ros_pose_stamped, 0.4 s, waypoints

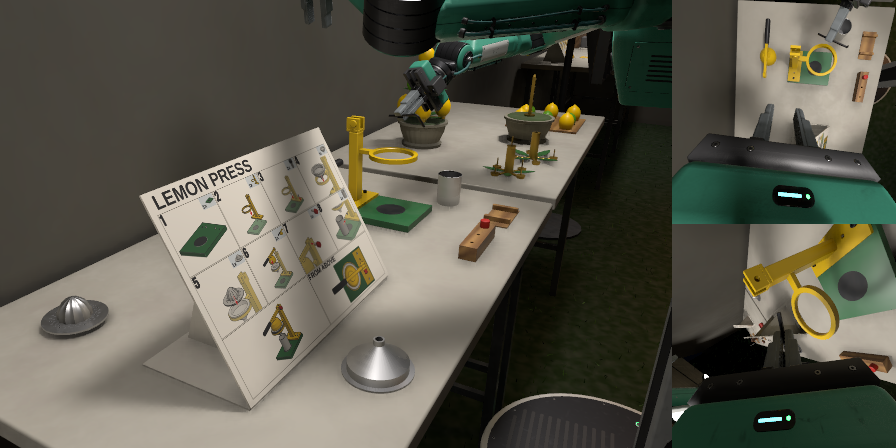R 553 -6 236, 33 78 -54, -40 -40 -82, 5. L 667 187 443, 8 -35 -93, -98 15 -14, 30. Base. Camera 158 1221 500, 38 -84 -39, -91 -41 0
right_pose: {position: {x: 0.5527, y: -0.0057, z: 0.2357}, orientation: {x: -0.836, y: 0.265, z: -0.043, w: 0.478}}
right_gripper: {position: 0.0047}
left_pose: {position: {x: 0.6670, y: 0.1871, z: 0.4433}, orientation: {x: 0.630, y: -0.755, z: 0.161, w: 0.081}}
left_gripper: {position: 0.0296}
base: {forward: 0.0000, left: 0.0000, turn_left: 0.000}

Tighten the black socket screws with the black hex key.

right_pose: {position: {x: 0.6375, y: 0.0042, z: 0.2901}, orientation: {x: -0.661, y: 0.443, z: 0.086, w: 0.600}}
right_gripper: {position: 0.0005}
left_pose: {position: {x: 0.6473, y: 0.1159, z: 0.4462}, orientation: {x: 0.764, y: -0.549, z: 0.324, w: 0.102}}
base: {forward: 0.0000, left: -0.0001, turn_left: 0.000}
